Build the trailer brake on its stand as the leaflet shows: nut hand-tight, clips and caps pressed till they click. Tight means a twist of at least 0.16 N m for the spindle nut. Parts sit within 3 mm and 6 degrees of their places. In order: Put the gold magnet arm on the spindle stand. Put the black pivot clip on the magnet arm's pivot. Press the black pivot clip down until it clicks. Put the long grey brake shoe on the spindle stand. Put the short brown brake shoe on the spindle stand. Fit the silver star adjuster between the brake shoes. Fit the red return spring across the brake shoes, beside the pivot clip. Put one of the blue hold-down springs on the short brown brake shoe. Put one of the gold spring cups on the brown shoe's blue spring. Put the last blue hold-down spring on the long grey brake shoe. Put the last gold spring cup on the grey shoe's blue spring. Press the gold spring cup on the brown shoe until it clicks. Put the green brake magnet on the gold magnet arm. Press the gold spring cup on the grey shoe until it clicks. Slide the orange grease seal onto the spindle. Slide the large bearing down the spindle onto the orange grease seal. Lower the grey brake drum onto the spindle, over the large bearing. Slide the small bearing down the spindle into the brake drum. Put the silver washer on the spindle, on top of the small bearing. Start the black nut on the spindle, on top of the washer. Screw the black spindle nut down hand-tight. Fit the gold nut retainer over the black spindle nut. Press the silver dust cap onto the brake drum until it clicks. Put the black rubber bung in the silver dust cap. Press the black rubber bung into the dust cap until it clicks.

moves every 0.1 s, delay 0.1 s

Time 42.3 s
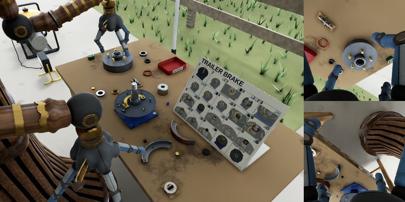C541 R462660345500600500443500582195t500392679i646500657m500608679r354500657e376553297 L448650532501600500419501441113t500566679i646500658m500434679r356500659e364598473

R512505527500508500500t500510500m500489500
R515507534500511500500t500508500m500489500
R518507539500513500500t500505500m500489500
R519507541500514500500t500505500m500489500
R518507542500513500500t500506500m500489500e516533537
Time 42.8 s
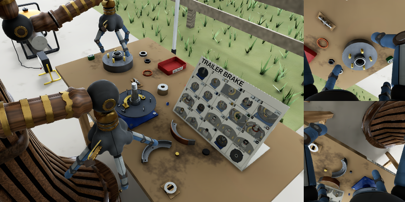C541 R470663362500600501461499592162t500407679i646500657m500589679r354500657e382567309 L448650532501600500419501441113t500566679i646500658m500434679r356500659e364598473

R518507541499513500500t500507500m500489500
R518507540500513500500t500508500m500489500
R516507536500512500500t500508500m500489500
R514505530500510500500t500508500m500489500
R510504522500507500500t500508500m500488500
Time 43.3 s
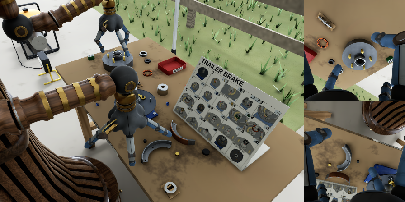C541 R480666383500600500484500599134t500419679i646500657m500572679r354500657e392583328 L448650532501600500419501441113t500566679i646500658m500434679r356500659e364598473

R505503514500504500500t500508500m500488500
R502502506t500508500m500488500
Rt500509500m500487500
Rt500511500m500487500
Rt500512500m500487496
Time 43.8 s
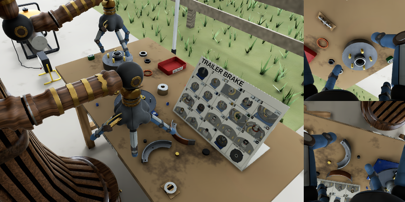C541 R483667388500600500490500599102t500432679i646500657m500554679r354500657e396587333 L448650532501600500419501441113t500566679i646500658m500434679r356500659e364598473

R499500500t500512499m500487490
Rt500513499m500489488
Rt500512499m500489488
Rt500511496m500488493
Rt500511491m500489496
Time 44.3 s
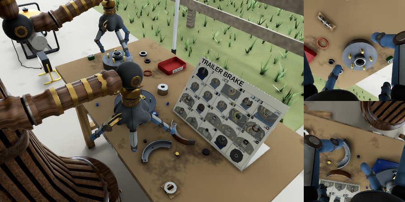C541 R483667388500600500490500599062t500452678i646500657m500534665r354500657e395587333 L448650532501600500419501441113t500566679i646500658m500434679r356500659e364598473

Rt500510489m500493499
Rt500512489m500494500 L499501500
Rt500511493m500495500
hold
Rt500505499
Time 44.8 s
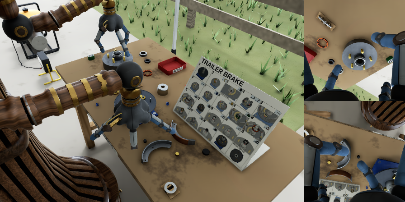C541 R483667388500600500490500599033t500471663i646500657m500523663r354500657e395587333 L448650532501600500419501441113t500566679i646500658m500434679r356500659e364598473

Rt500504500
Rt500504500
Rt500501499m500499499
Rt500503498i498500502m500495497r502500502
Rt500502500i499500500m500501500r501500500
Rt500502501m500501501
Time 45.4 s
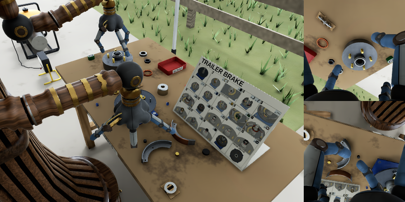C541 R483667388500600500490500599025t500476662i646500658m500520662r354500658e395587333 L448650532501600500419501441113t500566679i646500658m500434679r356500659e364598473

Ri502500498r498500498
Rm500502501
Rt500490508m500511508r495500496
Rt500465518m500532516r496500496
Rt500442519m500567518r498500498
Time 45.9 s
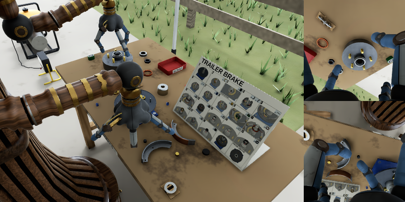C541 R483667388500600500490500599029t500476665i644500660m500524665r356500659e395587333 L448650532501600500419501441113t500566679i646500658m500434679r356500659e364598473

Rt500430507m500569509
Rt500449498m500555499
Rt500472495m500528495
Rt500490497m500512497
Rt500496499
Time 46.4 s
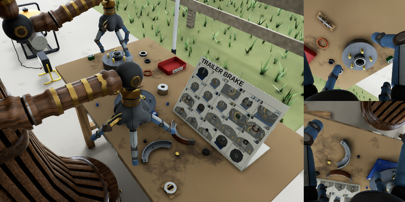C541 R483667388500600500490500599193t500393680i644500659m500606680r354500657e395587333 L448650532501600500419501441113t500566679i646500658m500434679r356500659e364598473

hold
hold
R500502501500502500500t500508500i502500498m500498500
R502502503500504500500t500513500m500492500
R503502506500506500500t500512500m500489500
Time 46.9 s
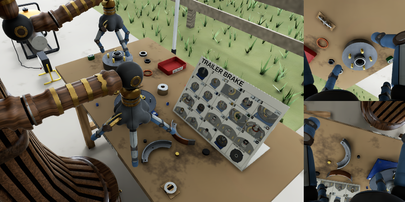C541 R483667388500600500491500600195t500392679i644500659m500609679r354500657e396587333 L448650532501600500419501441113t500566679i646500658m500434679r356500659e364598473

R503502509500509500500t500508499m500489499
R504503512500511500500t500505500m500490500
R505504513500512500500t500504500m500489500
R506504513500513500500t500505500m500488500
R506503514500513500500t500507500m500489500
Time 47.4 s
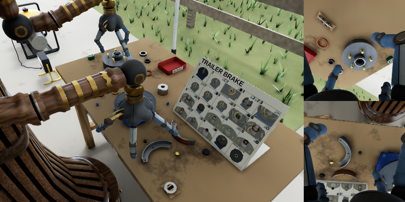C541 R486668393500600500509500600165t500407679i643500660m500592679r354500657e398590339 L448650532501600500419501441113t500566679i646500658m500434679r356500659e364598473

R506503514500513499500t500508500m500489500
R505504513500513499500t500508500m500489500
R505503513500513500500t500507500m500489500
R505503513500513500500t500507500m500489500
R506504513501513500500t500508500m500488500
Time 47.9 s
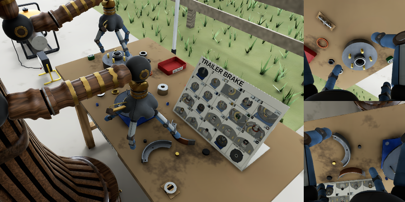C541 R489670401500600500534500594136t500418679i643500660m500574679r354500657e401592346 L448650532501600500419501441113t500566679i646500658m500434679r356500659e364598473

R505505513501512500500t500508500m500488500
R504507511500510500500t500508500m500488500
R504510508500508500500t500510500m500488500
R502515505500506500500t500512500m500487500
R500518503t500512500m500487500
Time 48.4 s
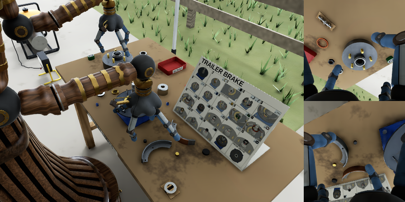C541 R492673407500600500553500585106t500431679i643500660m500556679r354500657e405594352 L448650532501600500419501441113t500566679i646500658m500434679r356500659e364598473

R499520501t500512500m500487500
R499521499t500512500m500487500
R499520499t500513500m500487500
R499517499t500513500m500487500
R499512499t500513500m500486500
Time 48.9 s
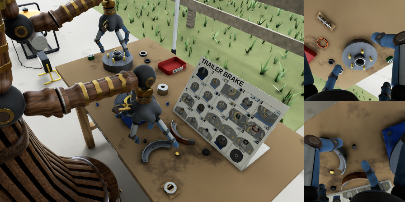C541 R492684408499600500555501583066t500451679i643500660m500537680r354500657e407595354 L448650532501600500419501441113t500566679i646500658m500434679r356500659e364598473

R500507499t500513500m500488499
R500504499t500513500m500493499
Rt500513499m500496499
Rt500503499m500496499
R499500500t500508495i500500499m500484492r505500504
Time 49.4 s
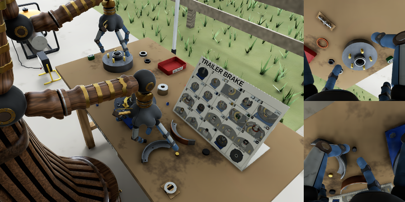C541 R493688408500600500555500584030t500473679i643500660m500522679r354500657e407595354 L448650532501600500419501441113t500566679i646500658m500434679r356500659e364598473

Rt500504500i503500498m500499500r501500500
Rt500502502m500504502r499500499
Rt500500503
Rt500503498i502500498m500496498r499500500
R500503500t500502500i502500498m500501501r500500501
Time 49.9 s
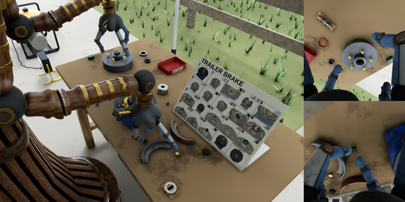C541 R492687408500600500555500584023t500477679i644500659m500520678r354500657e407595354 L448650532501600500419501441113t500566679i646500658m500434679r356500659e364598473

R500505501m500502501
R500506501
R501507501r499500499
R501508501
R501507501
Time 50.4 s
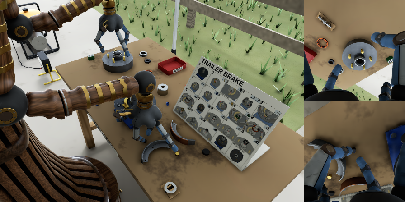C541 R493690409500600500555500584022t500479679i643500660m500521679r356500659e408595355 L448650532501600500419501441113t500566679i646500658m500434679r356500659e364598473

R500505500
R499503500
hold
hold
hold
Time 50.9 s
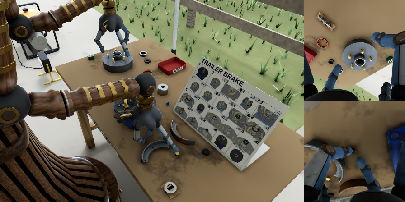C541 R493692409500600500555500584022t500479679i643500660m500521679r356500659e409596355 L448650532501600500419501441113t500566679i646500658m500434679r356500659e364598473

R499501498
R498502497
R497503496
R498504497
R499504499
R500504500
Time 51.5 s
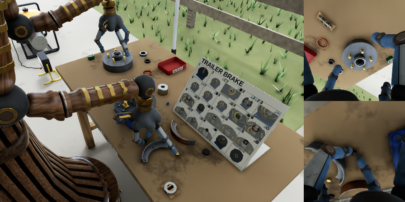C541 R493693408500600500555500584022t500479679i643500660m500521679r356500659e408595355 L448650532501600500419501441113t500566679i646500658m500434679r356500659e364598473

R500503500
R499503500
hold
R499502499
R500502499
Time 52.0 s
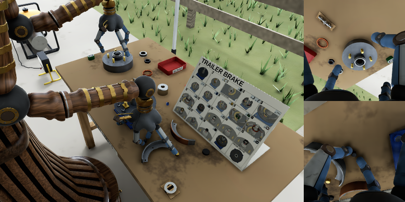C541 R493694408500600500555500584022t500479679i643500660m500521679r356500659e408596355 L448650532501600500419501441113t500566679i646500658m500434679r356500659e364598473

R500503500
hold
R499502499
R499501499
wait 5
Rt500505500m500495500
hold
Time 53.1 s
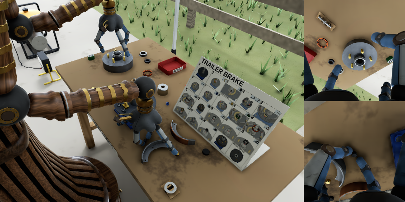C541 R493695408500600500555500584022t500480679i643500660m500521679r356500659e409596355 L448650532501600500419501441113t500566679i646500658m500434679r356500659e364598473

Rt500505500m500495500
Rt500505500m500494500
R499502500t500505500m500495500
R499502499500501500500t500502498m500497498
Rt500505496i500500499m500493495r501500500
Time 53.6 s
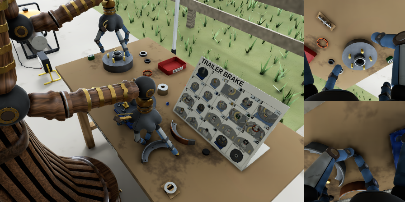C541 R493694408500600500555500583010t500486680i643500660m500515680r356500659e409596355 L448650532501600500419501441113t500566679i646500658m500434679r356500659e364598473

R499502499500500500500t500507495i496500503m500489493r505500504
Ri492500506r508500507
Ri493500505r507500505
Ri496500503r506500504
R500502500i499500500r505500503
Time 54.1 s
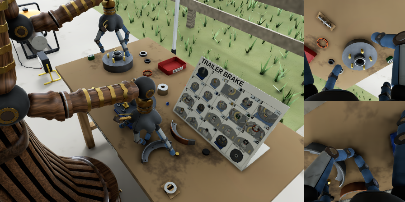C541 R493695408500600500555500583008t500486678i629500671m500514678r366500668e408596355 L448650532501600500419501441113t500566679i646500658m500434679r356500659e364598473

Ri501500499r507500505
Rr508500505
Ri503500498r505500503
Rr501500500
Rr501500500
Rr503500501
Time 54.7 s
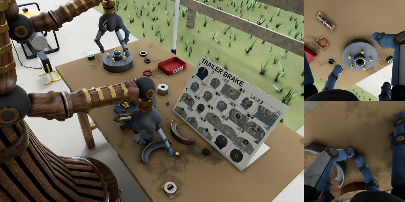C541 R493695408500600500555500583008t500486678i625500674m500514678r375500673e409596355 L448650532501600500419501441113t500566679i646500658m500434679r356500659e364598473

Rr504500502
R499500500r505500502
R499498500
R500496499r504500502
R500494499t500504498m500493497r503500501
R499491499i506500496m500498499r498500499
R499486500t500501500i507500495m500498499r496500498
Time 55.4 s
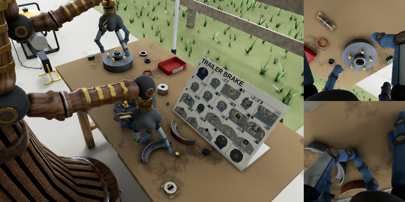C541 R493693408500600500555500583000t500491676i625500673m500508675r383500676e408595355 L448650532501600500419501441113t500566679i646500658m500434679r356500659e364598473

R500481500t500497502i520500484m500504503r471500481
R499505499t500501502i519500485m500501503
R499515499
Rt500504501m500497501
Rt500501500m500499500
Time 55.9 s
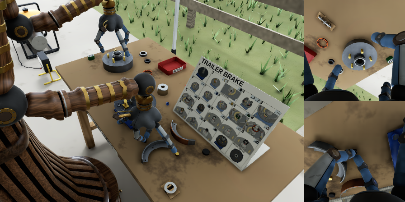C541 R493691408500600500555500583000t500490679i641500662m500510679r356500659e408595354 L448650532501600500419501441113t500566679i646500658m500434679r356500659e364598473

Rt500504498i502500498m500494497r501500501
Rt500503498i502500498r503500503
Rt500483506i503500497m500514505r502500502
Rt500452511i505500496m500544511r501500500
Rt500424507m500585505r498500498
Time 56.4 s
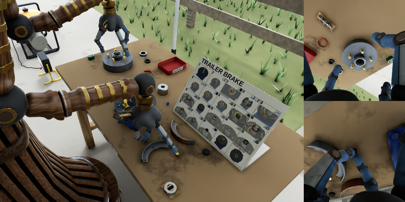C541 R493691408500600500555500583013t500482682i642500662m500515681r357500660e408595354 L448650532501600500419501441113t500566679i646500658m500434679r356500659e364598473

Rt500426496m500583496
Rt500453492
Rt500478493m500528492
Rt500489496m500512496
hold
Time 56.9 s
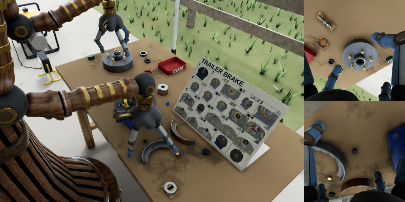C541 R493691408500600500555500583189t500397681i646500657m500606680r354500658e408595354 L448650532501600500419501441113t500566679i646500658m500434679r356500659e364598473

hold
Rt500497499
hold
Rt500506499m500497499
Rt500513500m500491500
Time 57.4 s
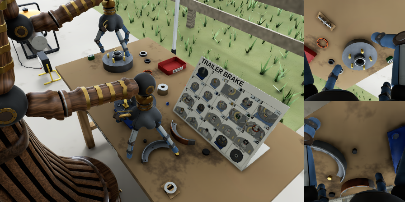C541 R493691408500600500555500583195t500391679i646500657m500609679r354500658e408595354 L448650532501600500419501441113t500566679i646500658m500434679r356500659e364598473

R499502500t500512500m500489500
Rt500508500m500489500
R499502500500501500500t500505500m500490500
Rt500504500m500490500
R499502499t500505500m500489500
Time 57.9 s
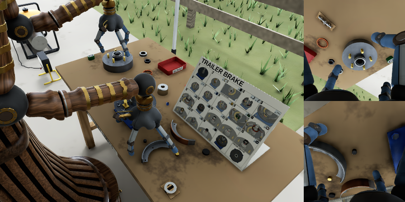C541 R493691408500600500556500583166t500407679i646500657m500592679r354500658e408595354 L448650532501600500419501441113t500566679i646500658m500434679r356500659e364598473

Rt500507500m500489500
R499502499t500507500m500489500
Rt500508500m500489500
R499502500t500507500m500489500
R499502500500501500500t500507500m500489500
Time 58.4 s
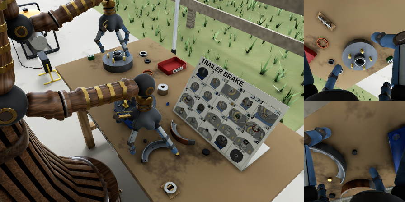C541 R492692408500600500556500583139t500418679i646500657m500576679r354500658e408595354 L448650532501600500419501441113t500566679i646500658m500434679r356500659e364598473

Rt500508500m500489500
R500501500t500508500m500488500
R500502500t500508500m500488500
Rt500510500m500487500
R499501499500501499500t500511500m500487500
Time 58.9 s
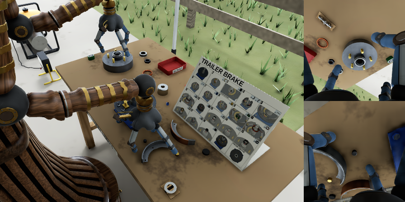C541 R493693408500600500557500582109t500430679i646500657m500558679r354500658e408595355 L448650532501600500419501441113t500566679i646500658m500434679r356500659e364598473

R499501500t500512500m500487496
R499502500t500512499m500487490
Rt500513499m500489488
R499502499t500512498m500489488
Rt500511495m500488493
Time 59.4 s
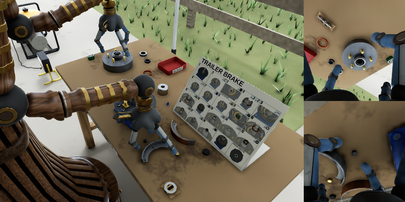C541 R493693408500600500558500582069t500450678i646500657m500538668r354500658e408595355 L448650532501600500419501441113t500566679i646500658m500434679r356500659e364598473

R499502500500501500500t500510491m500488496
Rt500510488m500493498
Rt500512489m500494499
R499502499t500511494m500495500
hold
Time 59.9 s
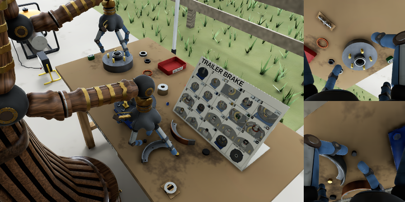C541 R492694408500600500558500581037t500468664i646500657m500524663r354500658e408595355 L448650532501600500419501441113t500566679i646500658m500434679r356500659e364598473

Rt500505500
Rt500504500
Rt500504500
Rt500502499i499500500m500498499
R500501500t500501500i499500500m500499500
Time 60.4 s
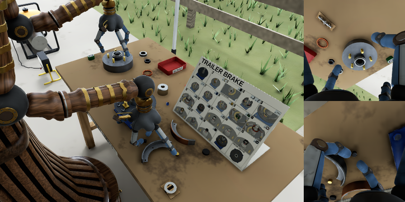C541 R492694408500600500558500581025t500476663i646500657m500521663r354500658e408595355 L448650532501600500419501441113t500566679i646500658m500434679r356500659e364598473

R500503500t500501499m500498499
R500505500t500502500i501500499m500501500
R500506500i501500500
R500506499
R499505499
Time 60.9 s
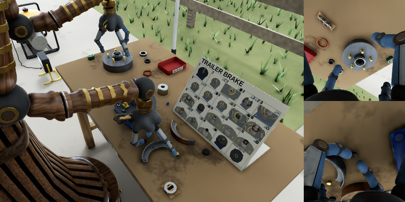C541 R493696408500600500558500581023t500478663i647500657m500521662r354500658e408596355 L448650532501600500419501441113t500566679i646500658m500434679r356500659e364598473

R499505500
R499505500
R499505499
hold
R499502500
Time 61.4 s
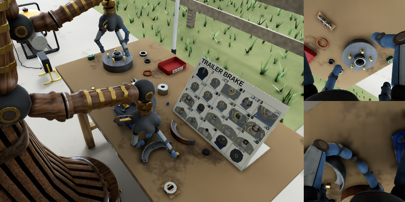C541 R493698408500600500558500581023t500479663i646500658m500521663r354500658e409596356 L448650532501600500419501441113t500566679i646500658m500434679r356500659e364598473

R499502500
R499503500
hold
R500502499
R500502499
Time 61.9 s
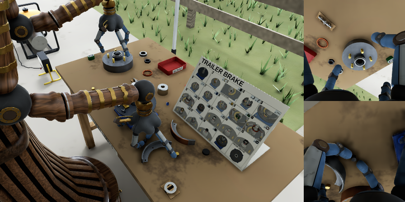C541 R493699408500600500558500581023t500479663i646500658m500521663r354500658e409596356 L448650532501600500419501441113t500566679i646500658m500434679r356500659e364598473

R499502500
R499502500
R499502499
R499503499
R499501500m500500501
hold
Rt500500501
hold
R499501499m500501501
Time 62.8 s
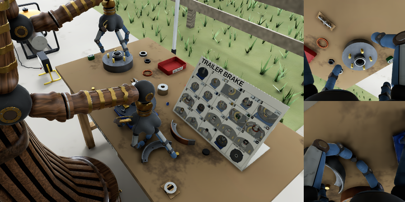C541 R493699408500600500558500581022t500479663i646500658m500521663r354500658e409596356 L448650532501600500419501441113t500566679i646500658m500434679r356500659e364598473

hold
Rt500505500m500495500
hold
Rt500505500m500495500
Rt500505500m500495500
R500502499t500505500m500495500
Rt500501499m500498498
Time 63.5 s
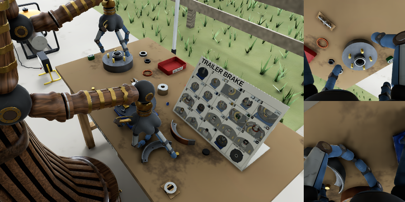C541 R493699408500600500558500581011t500485663i646500658m500516663r354500658e409596356 L448650532501600500419501441113t500566679i646500658m500434679r356500659e364598473

R499502499t500502497i497500503m500495496r505500504
Ri492500507m500494495r508500506
Rt500504497i491500507r508500506
Ri491500507r508500506
Ri492500506r508500506
